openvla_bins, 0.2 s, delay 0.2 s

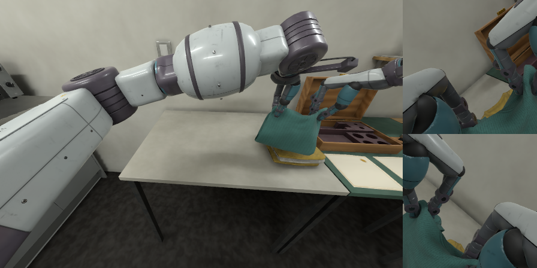R 414 -74 475, -11 73 67, -26 -67 69, 8, tips 22 43 154, 29 69 156, 6 74 152. L 287 -92 491, 12 73 67, -39 66 -64, 5, tips 16 -36 153, 31 -59 154, 6 -64 155. Base. Head 3 35. Camera 444, 0 -82 -57

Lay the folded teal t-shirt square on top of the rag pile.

137 128 131 128 123 124 0 128 128 128 128 128 128 128 128 128 137 130 127 126 122 124 0 128 128 128 128 128 128 128 128 128 128 128 128 128 128
